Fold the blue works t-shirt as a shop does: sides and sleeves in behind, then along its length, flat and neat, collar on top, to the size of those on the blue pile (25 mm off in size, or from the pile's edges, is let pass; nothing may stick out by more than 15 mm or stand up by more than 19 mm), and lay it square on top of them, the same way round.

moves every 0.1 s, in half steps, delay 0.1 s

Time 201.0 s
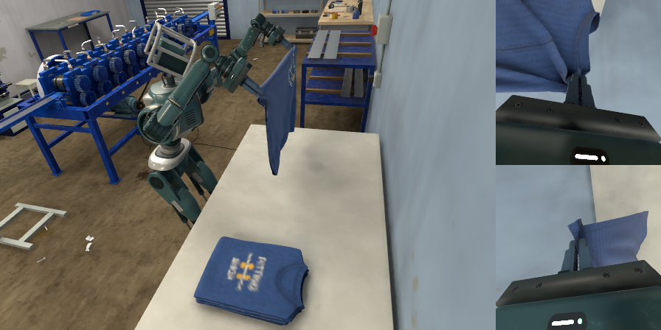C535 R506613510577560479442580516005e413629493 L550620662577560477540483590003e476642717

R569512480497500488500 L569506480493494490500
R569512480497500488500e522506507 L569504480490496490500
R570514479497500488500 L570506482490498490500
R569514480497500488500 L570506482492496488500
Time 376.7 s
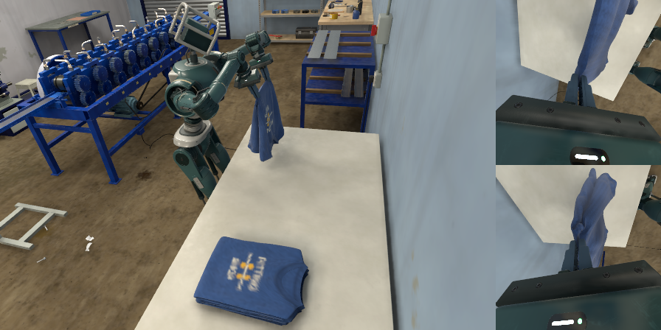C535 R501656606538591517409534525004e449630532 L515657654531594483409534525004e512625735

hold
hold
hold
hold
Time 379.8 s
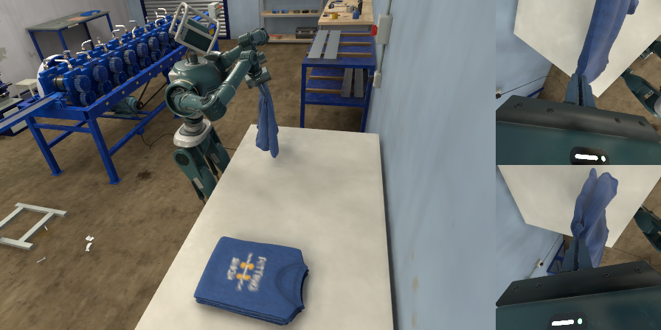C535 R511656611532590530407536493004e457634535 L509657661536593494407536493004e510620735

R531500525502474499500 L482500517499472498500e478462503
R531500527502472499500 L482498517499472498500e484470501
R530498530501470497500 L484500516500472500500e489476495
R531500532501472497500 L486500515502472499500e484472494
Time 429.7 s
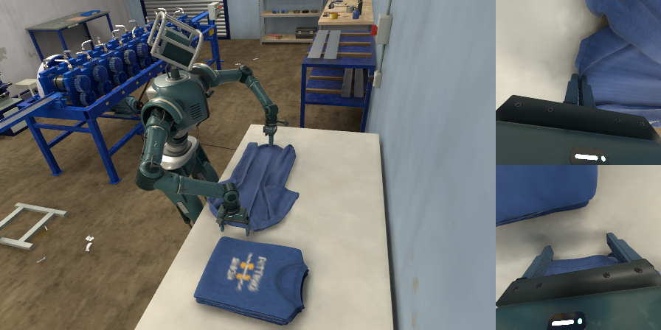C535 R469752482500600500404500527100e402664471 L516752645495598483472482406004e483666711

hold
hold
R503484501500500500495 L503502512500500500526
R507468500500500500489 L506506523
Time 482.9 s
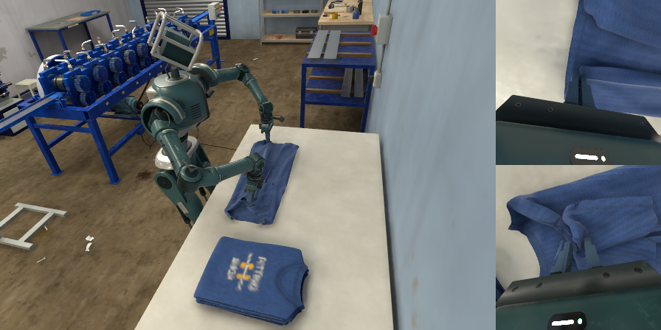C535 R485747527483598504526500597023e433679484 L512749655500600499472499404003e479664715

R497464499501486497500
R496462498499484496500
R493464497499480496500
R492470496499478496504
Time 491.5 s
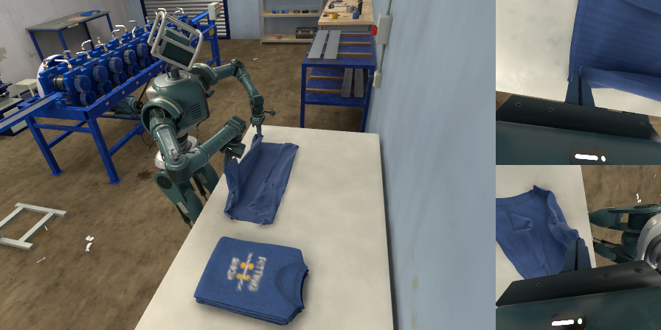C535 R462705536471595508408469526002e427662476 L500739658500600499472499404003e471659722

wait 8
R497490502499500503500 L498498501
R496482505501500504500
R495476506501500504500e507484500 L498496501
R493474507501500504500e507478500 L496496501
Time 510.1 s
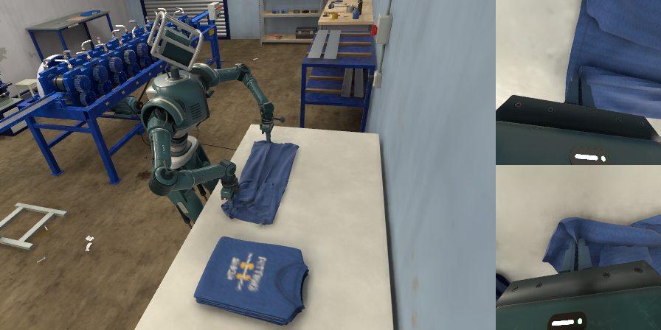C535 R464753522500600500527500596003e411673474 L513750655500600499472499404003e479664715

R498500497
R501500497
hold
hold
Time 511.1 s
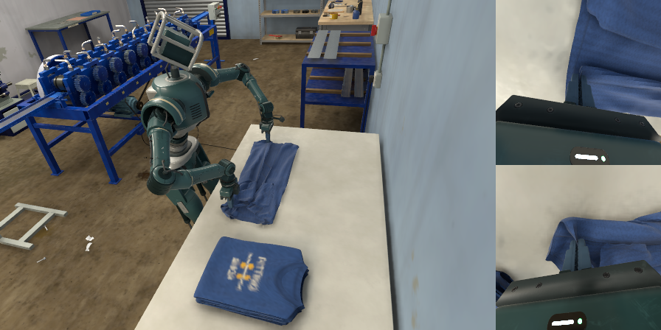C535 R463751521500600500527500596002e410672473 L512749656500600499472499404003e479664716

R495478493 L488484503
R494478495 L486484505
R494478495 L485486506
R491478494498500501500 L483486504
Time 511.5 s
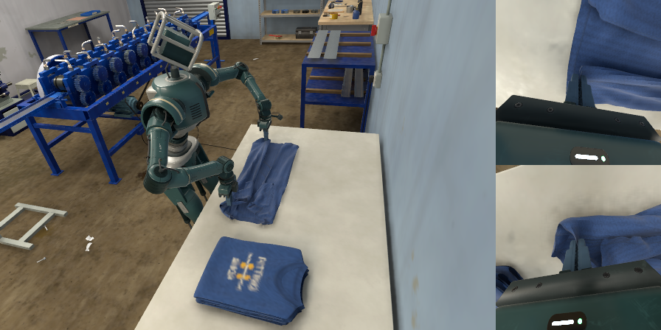C535 R462746519500600500527500596002e407669472 L509746656500600499472499404003e477662718

R489480495 L482486505
R489484495 L480486506
R488486496501500502500 L478488507
R483488497 L478490507
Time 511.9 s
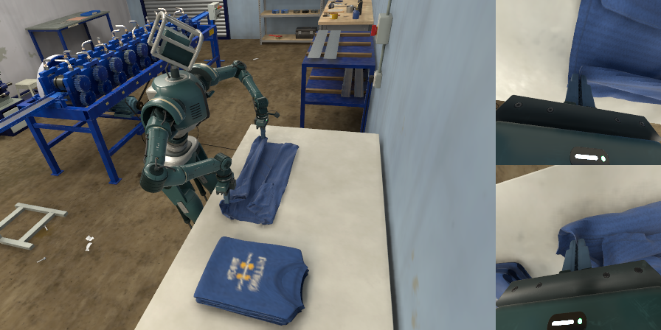C535 R460742518500600499527501596002e405667472 L505742657500600499472499404003e474661720

R482488498501500504500 L476490507
R478490500502500506500 L476490507
R478492500502500506500 L476492507
R477492501501500504500 L476492507
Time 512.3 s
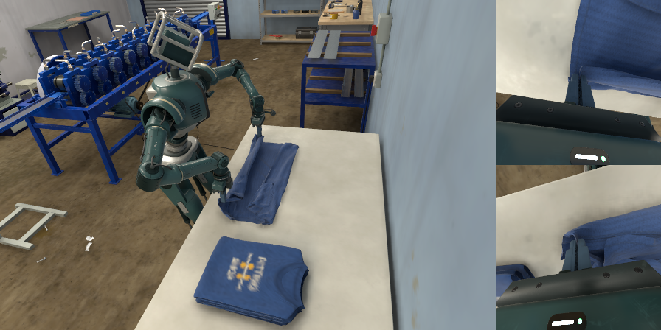C535 R455739518497600501527500596002e402665471 L499740659501600499472499404003e470659723

R478494503501500504500 L477494509
R478496503502500506500 L478496507
R481498504502500506500 L480498506
R484500501 L483498507
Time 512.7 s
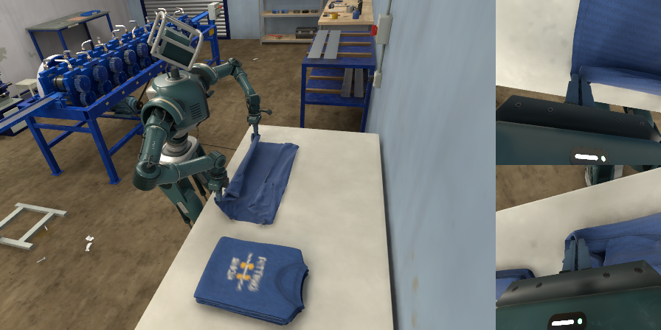C535 R451738519493600502526500596002e399663471 L494739660501600499472499404003e467658725

R490500500499502503500 L491498504
hold
R500500500
hold
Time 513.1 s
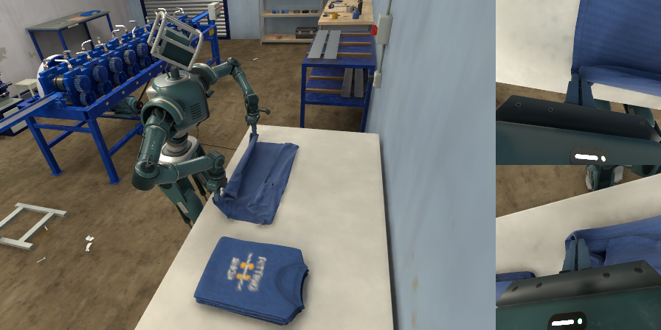C535 R449738519491600502527501596002e399663471 L493739661500600499472499404003e465657726

L500500500
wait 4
R504504499 L503504501
R506508498 L506508498
R508512497499500498500 L511510498
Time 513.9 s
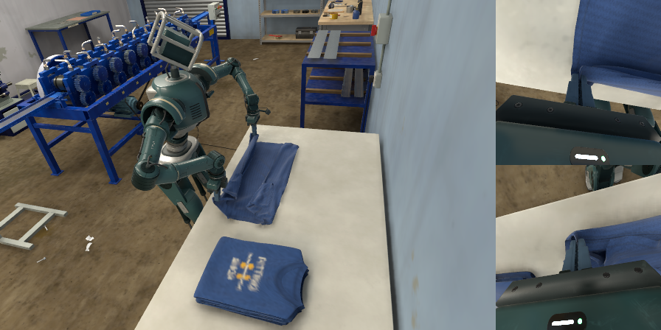C535 R449738519491600502527501596002e399663471 L493739661500600499472499404003e465658726

R509514496 L512512497
R509514496499500498500 L514512495
R512514497501500497500 L515512494
R514514495501500497500 L517514496
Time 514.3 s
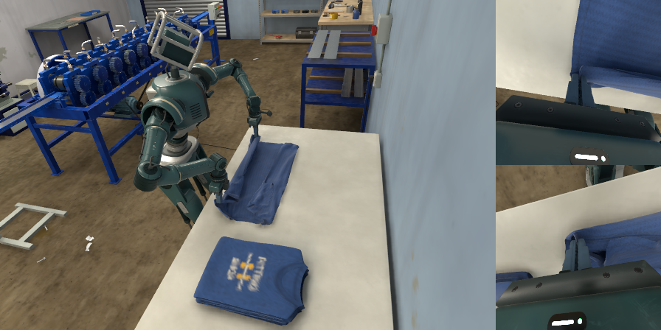C535 R451741518492600501527501596002e400665471 L495742660500600499472499404003e468659724

R515516494499500498500 L517514496
R515516494498500497500 L518514495
R517514496 L520514494
R518512495499500498500 L521512495
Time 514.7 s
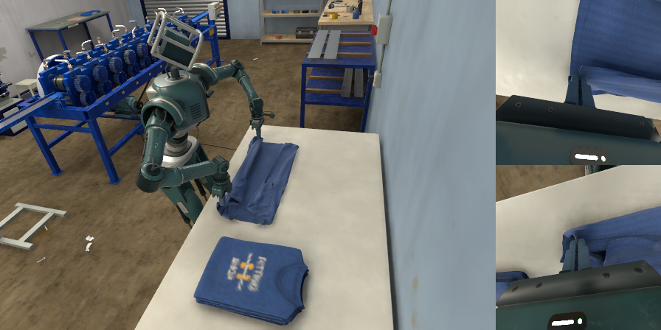C535 R455745517494600501527501596002e402666471 L499745659500600499472499404003e471661722

R518512495498500497500 L522512493
R520512494499500496500 L523512494
R520510494 L521512495e517500489
R520508494499500498500e512500499 L521510495
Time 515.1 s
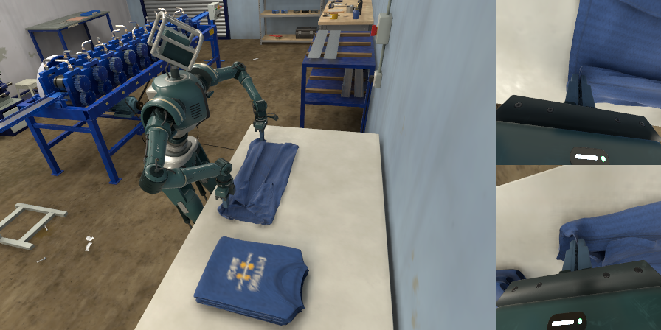C535 R459747516497600500527501596002e404668472 L504748658500600499472499404003e474663720

R518508495498500497500 L521508495
R518508495 L518508495
R515508494501500497500 L518508495
R515504494 L517506496
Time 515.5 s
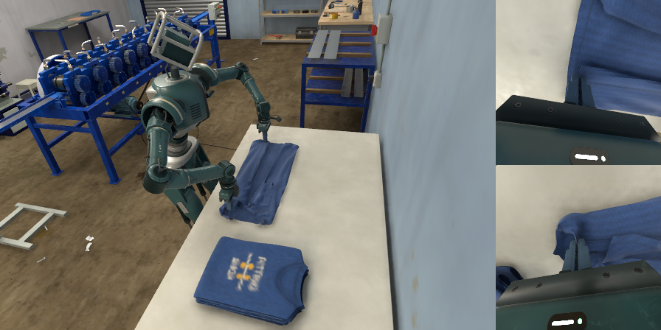C535 R463749515498600500527501596002e407669472 L508750656500600499472499404003e477663717

R512504497499500498500 L513506498
hold
R502500499
L500500500
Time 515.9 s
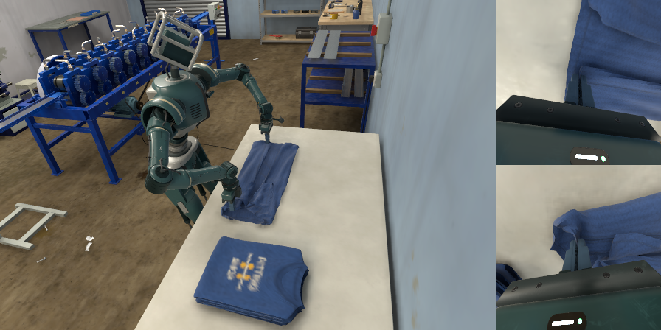C535 R465750515499600500526500596002e408670473 L511751656500600499472499404003e479664716

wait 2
R497494499
R493488500
R491484501
R489484502
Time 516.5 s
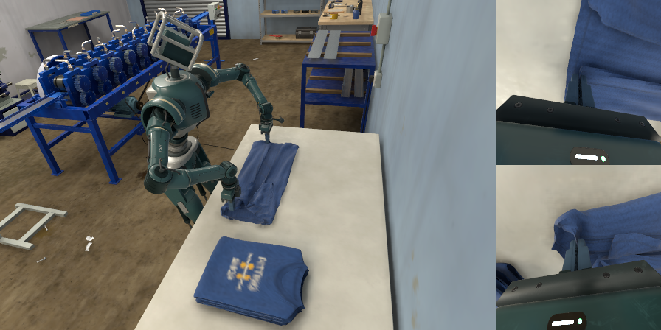C535 R465749515500600500526500596002e408669472 L511751656500600499472499404003e479664716

R487484502
R483486504
R482492502
R481498504
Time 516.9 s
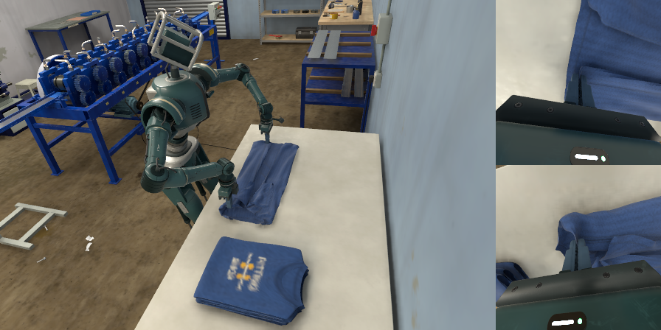C535 R462745515500600500526500596002e405667472 L511751656500600499472499404003e479664716

R478502503
R478502503
R487506502
R496510501
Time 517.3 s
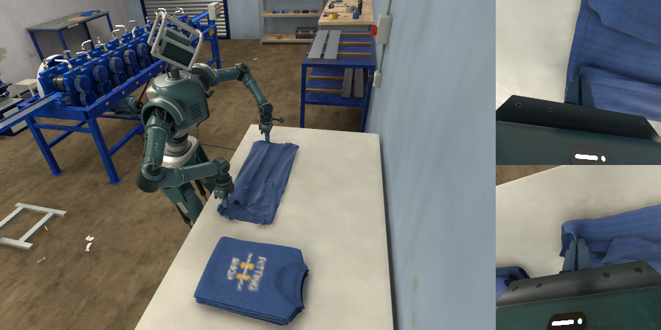C535 R457745516500600500526500596002e402666471 L511751656500600499472499404003e479664716

R503516498
R508518497
R511516498
R512514497499500498516
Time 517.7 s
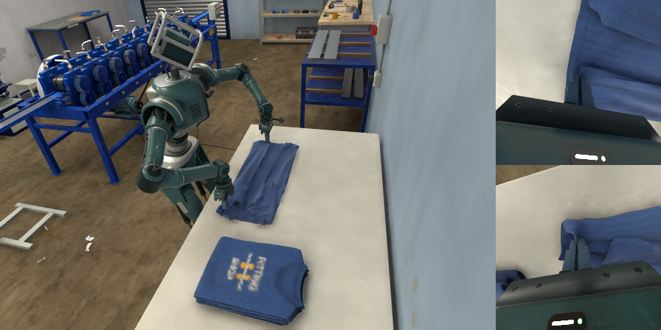C535 R458748516499600500526500596002e403667472 L511751656500600499472499404003e479664716

R507510495
R499504496
hold
R500496500
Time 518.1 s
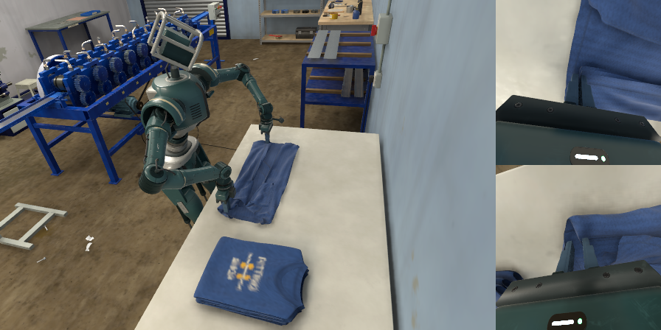C535 R459751515500600499526501596018e404668472 L511751656500600499472499404003e479664716

R501476502
R502456503
R502454506
R502464513
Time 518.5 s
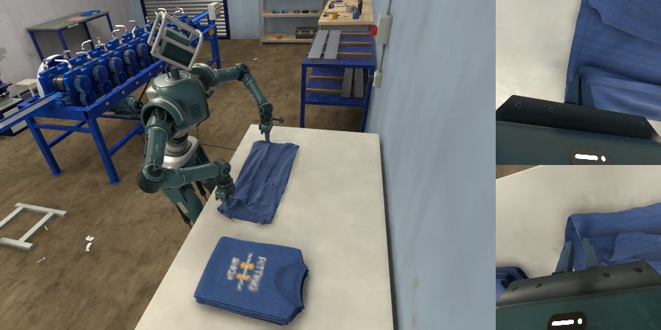C535 R459745515500600499526501596018e403667471 L511751656500600499472499404003e479664716

R507478532
R513488554500500500496
R518492577e565528514
R520494593500500500497e582536524
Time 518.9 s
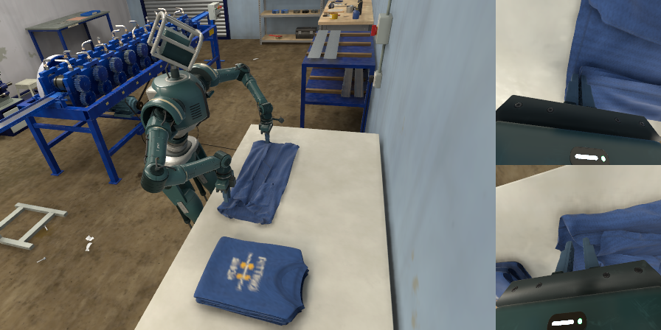C535 R460740522500600499526501596015e407668472 L511751656500600499472499404003e479664716

R520496597e589540534
R520498593
R519504581504500499500
R516510569511500498497
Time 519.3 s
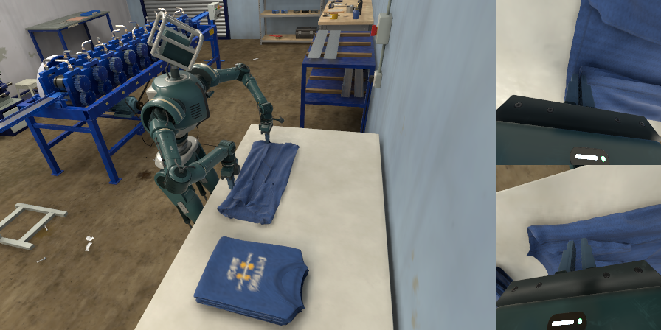C535 R465739543500600499526501596012e426676479 L511751656500600499472499404003e479664716

R512518557517500496500
R510524547518500495500
R506528527515500494500
R501534509512500497500
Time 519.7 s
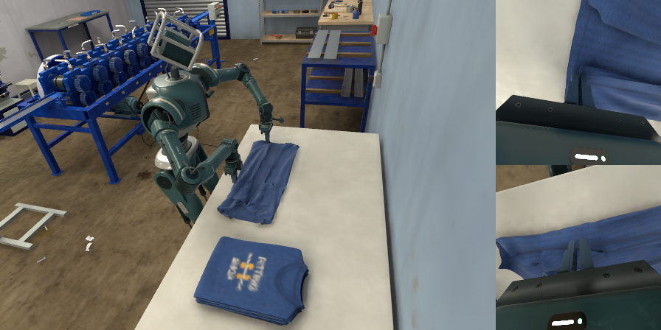C535 R468743556502600510526490596007e431682484 L511751656500600499472499404003e479664716

R498540501508500497500
R499540498503500498500
R496524491
R495508482
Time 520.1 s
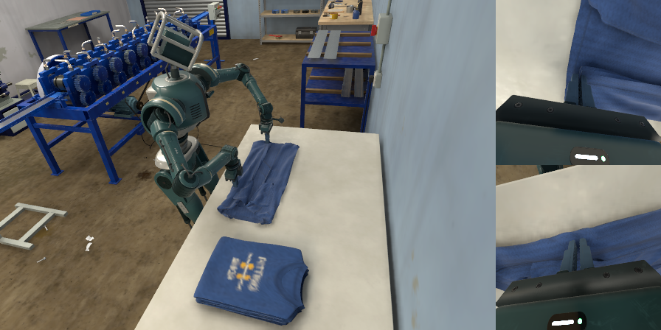C535 R468751557505599516526484595007e427686484 L511751656500600499472499404003e479664716

R491500477
R492500474
R491500472
R491500470
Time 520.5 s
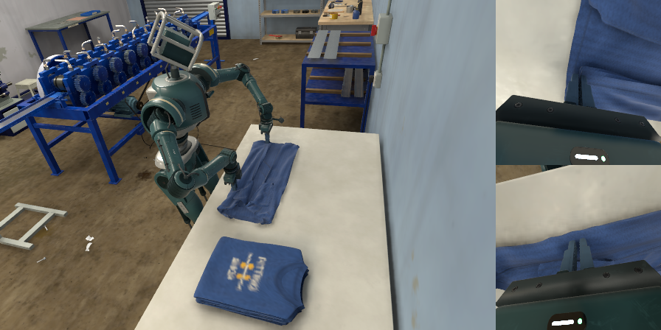C535 R466752552505599516526484595007e423684482 L511751656500600499472499404003e479664716

R489500466
R488500465
R490500463
R489500462
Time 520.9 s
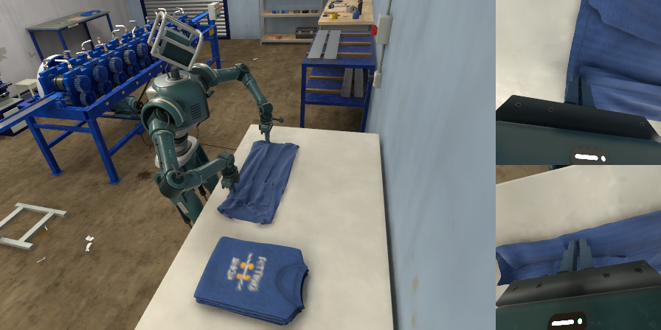C535 R464752545505599516526484595007e417680478 L511751656500600499472499404003e479664716

R487500460
R487500460e470472484
R486500459501500502500
R488500457
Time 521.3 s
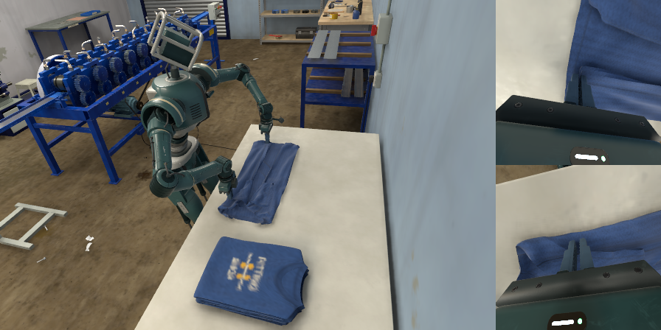C535 R461752537505599516526484595007e410675475 L511751656500600499472499404003e479664716

R485502457
R482502456
R482500456
R484500455
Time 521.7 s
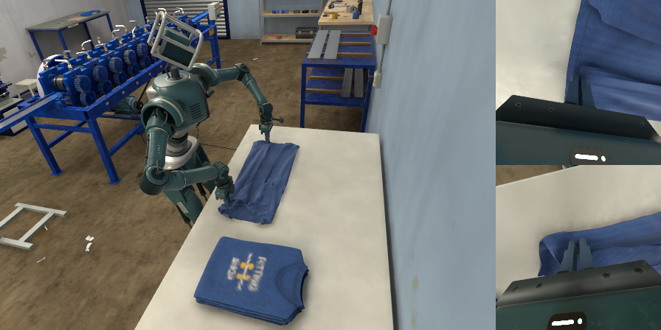C535 R458752527504599516526483595007e403670472 L511751656500600499472499404003e479664716

R482500456
R481500455
R481502455
R480502453
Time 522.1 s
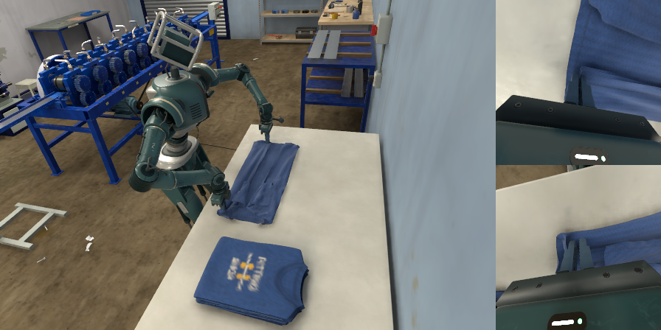C535 R454752517504599516526483595007e395665471 L511751656500600499472499404003e479664716

R479500451
R478500454
R481502457
R484500462
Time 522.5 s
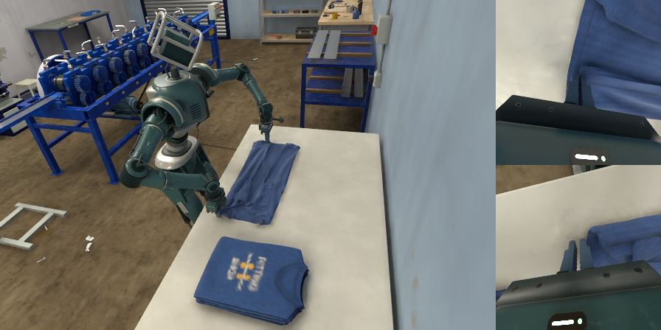C535 R450752507504599516526483595007e389659471 L511751656500600499472499404003e479664716

R489498469
R491496477502500499500
R493488483
R495478486
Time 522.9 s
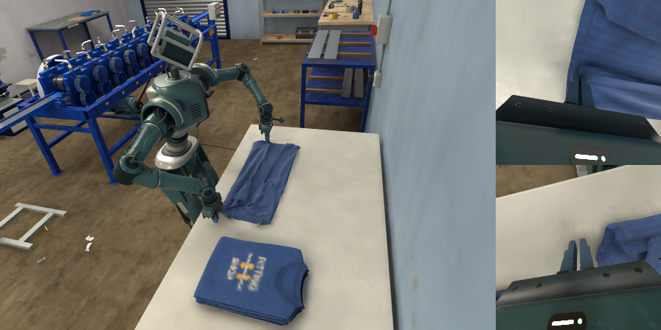C535 R447752500504599516526483595007e385656471 L511751656500600499472499404003e479664716

R498470487
R498466489
R499464491
R500464493
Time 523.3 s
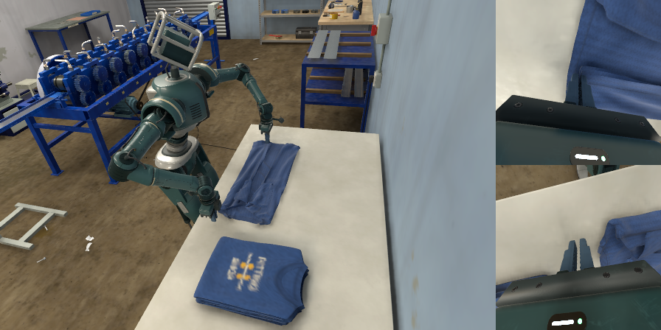C535 R446746497505599517526483595007e381652471 L511751656500600499472499404003e479664716

R499466496
R502470499
R502482499
hold
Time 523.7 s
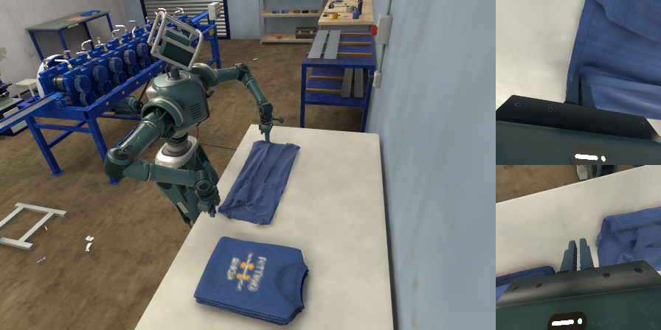C535 R446738496505599517526483595007e378649472 L511751656500600499472499404003e479664716

hold
R507494500498490501500 L507500500
R514488500496480501505 L513502498
R520486501494476502500 L519502496
